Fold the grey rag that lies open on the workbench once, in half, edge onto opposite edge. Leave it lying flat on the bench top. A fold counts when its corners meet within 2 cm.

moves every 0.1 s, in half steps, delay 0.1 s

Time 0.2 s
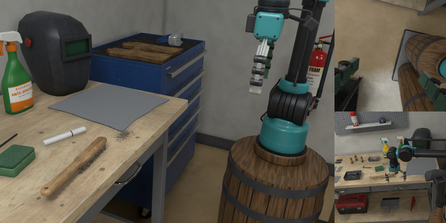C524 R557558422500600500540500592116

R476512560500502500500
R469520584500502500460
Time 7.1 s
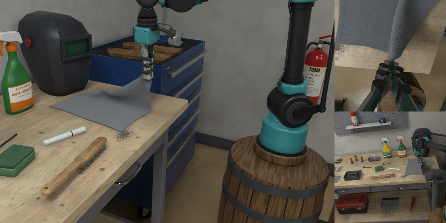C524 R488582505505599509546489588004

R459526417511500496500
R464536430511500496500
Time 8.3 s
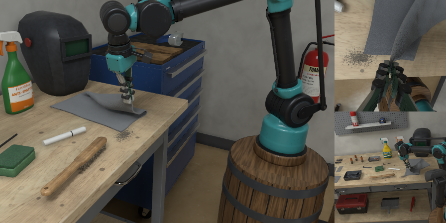C524 R476594483512597523545474585004

R488536474
R488544474
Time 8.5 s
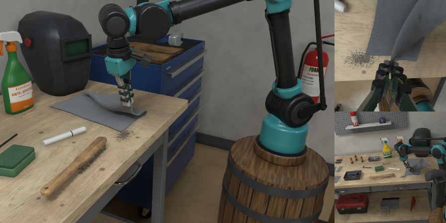C524 R476596481512597523545474585004

R489546476
R491542477
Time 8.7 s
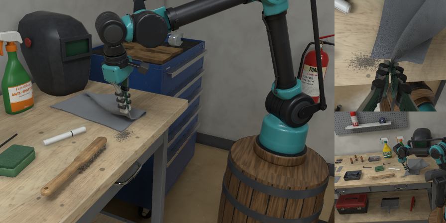C524 R474601478512597523545474585004

R494532483
R496520491
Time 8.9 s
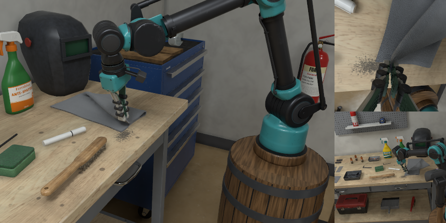C524 R473606476512597523545474585004

R499510496
hold
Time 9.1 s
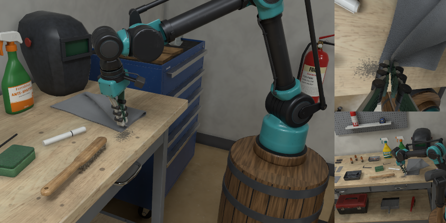C524 R472609474512597523545474585004

R502496502
hold
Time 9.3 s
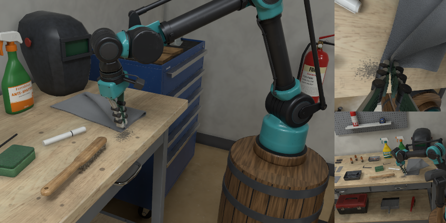C524 R472610474512597523545474585004

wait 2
R503496503
hold
R503496503
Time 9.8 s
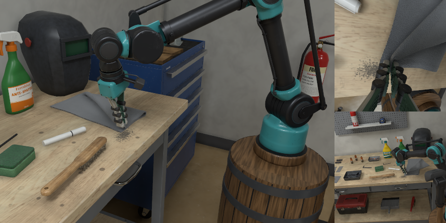C524 R472610474512597523545474585004

hold
hold
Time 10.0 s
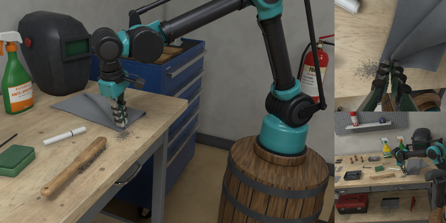C524 R472609475512597523545474585004

hold
R502496502500500500510
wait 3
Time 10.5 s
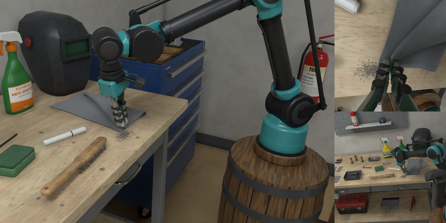C524 R472609475512597523545474585004

hold
hold
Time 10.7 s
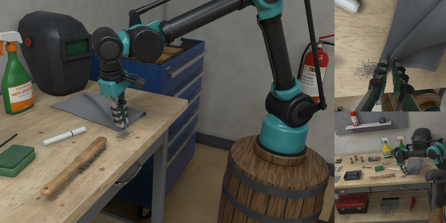C524 R472609475512597523545474585014

R500494498500500500524
R498488492
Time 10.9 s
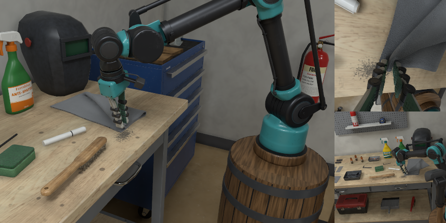C524 R472609474512597523545474585019

R496474493
R495454505
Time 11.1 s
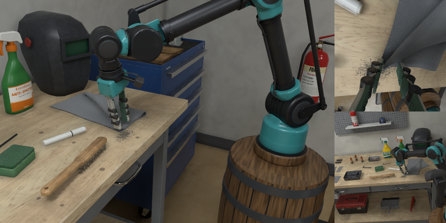C524 R472608473512597523545474585036

R494442530498502500500
R494442559495504503500
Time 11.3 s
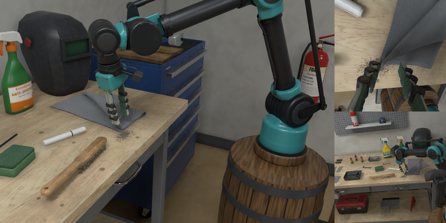C524 R471603475512597523545474585038

R493452583493508506500
R494464593493508506500
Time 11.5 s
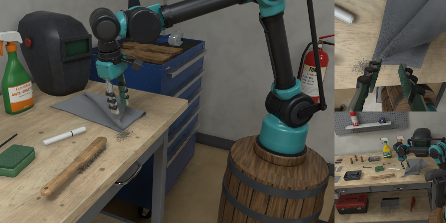C524 R469596485511598519548478585038

R494476597493508506500
R495482599493508506500
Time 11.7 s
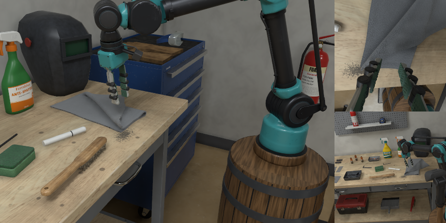C524 R469594492510598517550480584038

R495488599493508506500
R495494599493508506500
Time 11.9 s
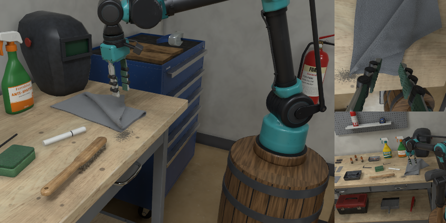C524 R468592503509599513553484583038

R497500599495508505500
R497504599495508505500
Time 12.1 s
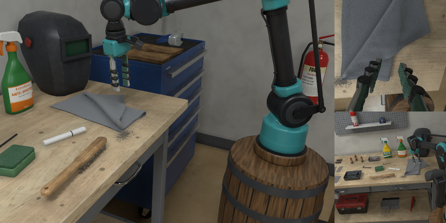C524 R467592517507599510557488581038

R494510597493508508500
R496514597493508508500
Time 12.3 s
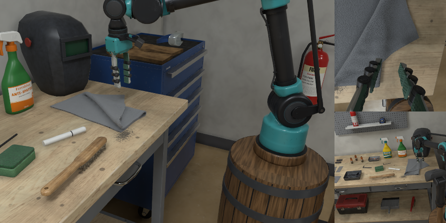C524 R466594527505600507560492580038

R497518593495508505500
R497522582495508505500
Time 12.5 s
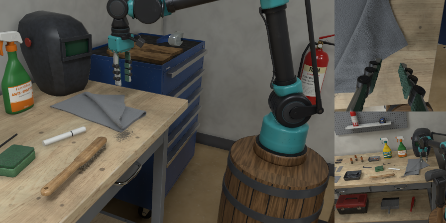C524 R466595535503600504562495579038

R497524564495506505500
R497520544495506503500
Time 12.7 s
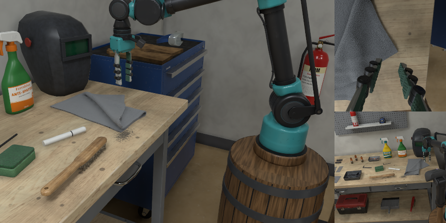C524 R466598543501600502564498577038

R500512527
R500504510500502502500
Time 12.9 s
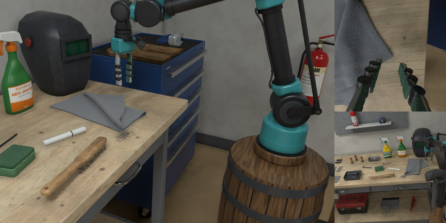C524 R465601548501600500565500576038

hold
hold
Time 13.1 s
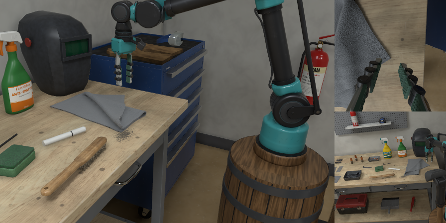C524 R465601548500600500566500575038

hold
R502498500
hold
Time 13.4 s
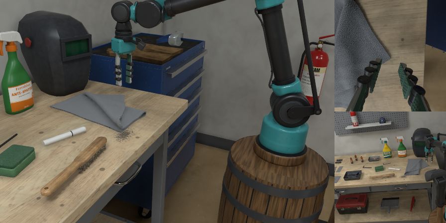C524 R465601548500600500566500575038

R502498498
hold
hold
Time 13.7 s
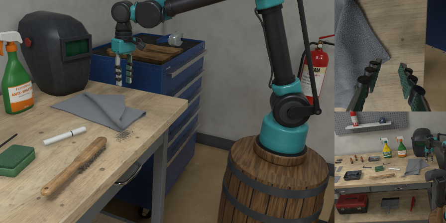C524 R465601548500600500566500575038

hold
R504528499
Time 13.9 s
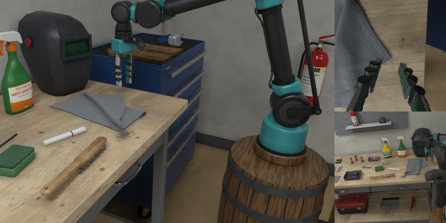C524 R465601548500600500566500575038

R503556497
R502554498
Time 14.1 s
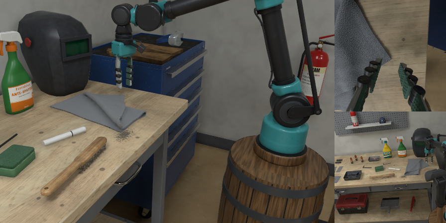C524 R465605548500600500566500575038

R502536500
R502522500
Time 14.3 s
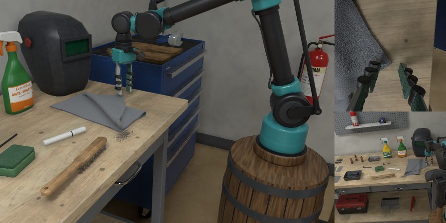C524 R465611548500600500566500575038

R502512500500500500491
R500504498
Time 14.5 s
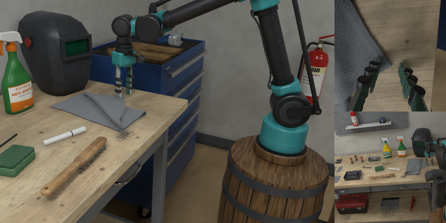C524 R465613548500600500566500575038

R499504496500500500481
R496502493
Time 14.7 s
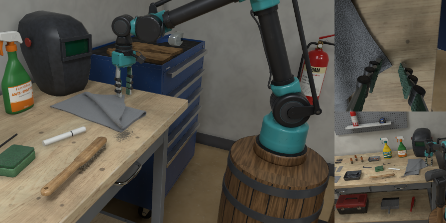C524 R465613547500600500566500575038

R494502493500500498472
R494502491
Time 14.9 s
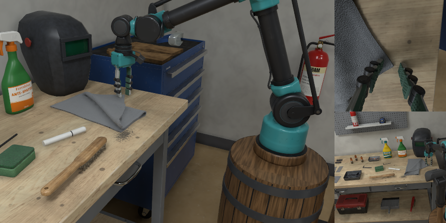C524 R464613547499600500566501575037

R494500491502500500462
R494500491
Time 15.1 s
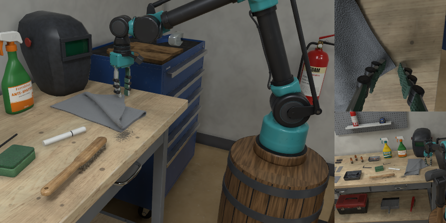C524 R463613546500600500566500575027

R496500493
R499500496
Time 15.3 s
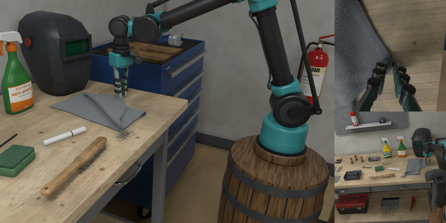C524 R463613545500600500566500575007

R500500498
R499498496
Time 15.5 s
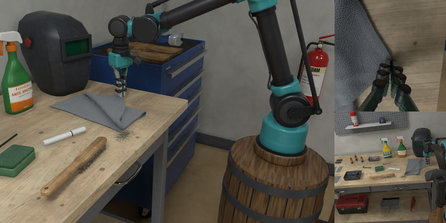C524 R463613545500600500566500575002

R499494496
R492476493505502503500
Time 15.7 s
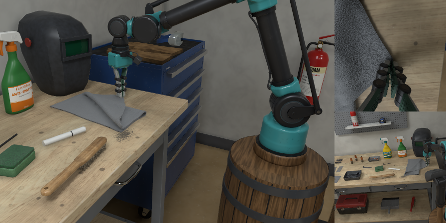C524 R462613544500600500566500575002

R485454487512506508500
R468432474517506511500
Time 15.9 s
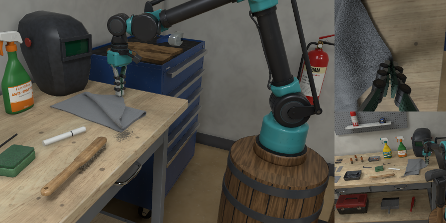C524 R461610544499600502567499575002

R451422463517508513500
R437426454519508512500
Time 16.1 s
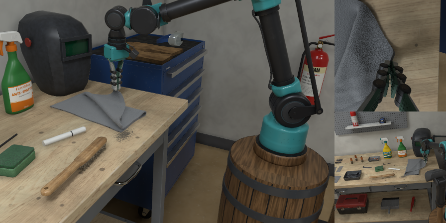C524 R455601539494599511569497572002

R427438448519508514500
R416458442519508514500
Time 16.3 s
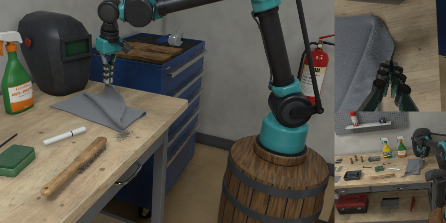C524 R450595535491598516571495570002

R412474441519508514500
R409496440519508514500
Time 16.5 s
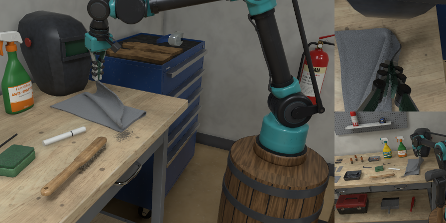C524 R440592529487596523574493567002

R412512441519508514500
R420526450517508513500
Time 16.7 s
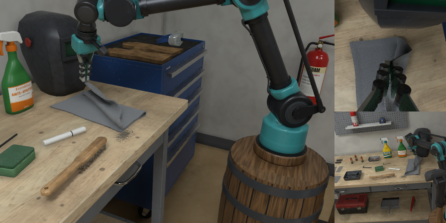C524 R430592523484594531576492565002

R432534459515506511500
R451532472510504508500
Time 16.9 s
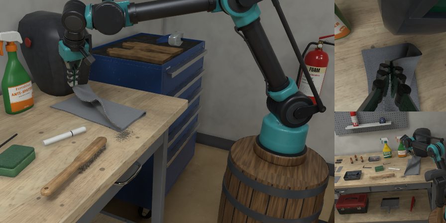C524 R422595518481591537578491562002

R468524482
R486512493
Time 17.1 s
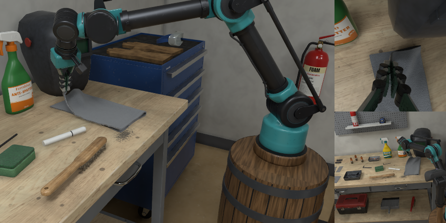C524 R417599515479589541579491560002

hold
hold
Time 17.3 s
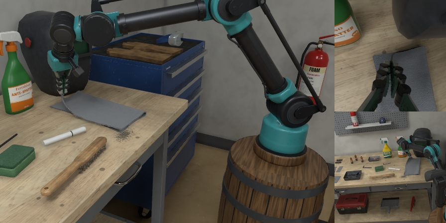C524 R415600514479589540579491561002

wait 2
R502496502
R503494503
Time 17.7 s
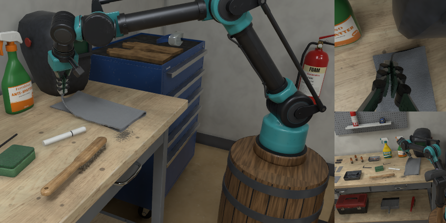C524 R416600514479589540579491561002

hold
hold
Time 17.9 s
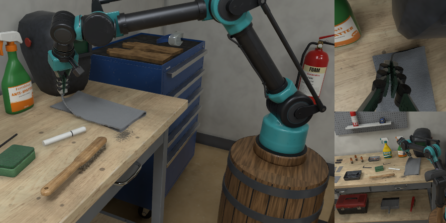C524 R416600514479589540579491561002

hold
R482518492
R462540486
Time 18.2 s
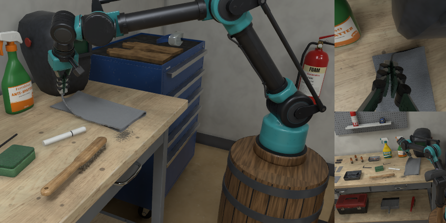C524 R416600514479589540579491561002

R460548486
R474540491
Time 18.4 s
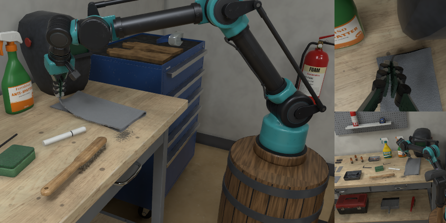C524 R411605513479589540579491561002

R489522496
hold
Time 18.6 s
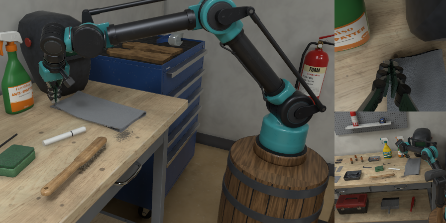C524 R408610512479589540579491561002

hold
hold
